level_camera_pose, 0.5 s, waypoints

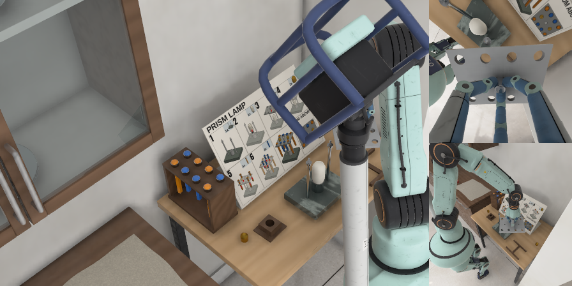R 316 1212 1306, 1 100 -1, 55 0 84, 13, tips 0 -15 146, 11 6 146, -13 9 146. Base. Camera 2231, -6 70 72, 100 9 0
R579803577501600499555500584013t500500500i500500500m500500500 B500500500

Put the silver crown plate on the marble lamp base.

R556802565501600498596499529011t500522487i473485479m527481479
